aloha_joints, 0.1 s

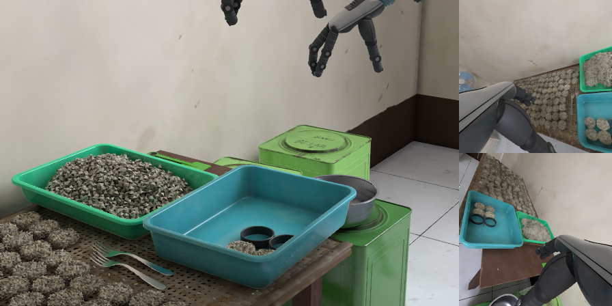R joints -36 47 30 137 39 -55 22, 357 -395 700, 0 0 -100, 100 0 0, 96, tips 15 -12 123, 21 106 124, 4 106 125. L joints 100 11 -79 99 48 -96 81, 567 -16 881, 0 0 -100, -100 0 0, 96, tips 15 12 123, 21 -106 124, 4 -106 125. Torso joints 158. Camera 756 968 1055, -12 -93 -35, -99 13 -2
[1.742, 0.193, -1.378, 1.724, 0.842, -1.684, 1.414, 1.00, 0.015, 0.012, 0.123, 0.021, -0.106, 0.124, 0.004, -0.106, 0.125, -0.630, 0.826, 0.529, 2.386, 0.684, -0.953, 0.377, 1.00, 0.015, -0.012, 0.123, 0.021, 0.106, 0.124, 0.004, 0.106, 0.125, 0.158]

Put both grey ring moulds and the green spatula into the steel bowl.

[1.742, 0.193, -1.378, 1.724, 0.842, -1.684, 1.414, 1.00, 0.015, 0.012, 0.123, 0.021, -0.106, 0.124, 0.004, -0.106, 0.125, -0.630, 0.826, 0.529, 2.386, 0.684, -0.953, 0.377, 1.00, 0.015, -0.012, 0.123, 0.021, 0.106, 0.124, 0.004, 0.106, 0.125, 0.158]
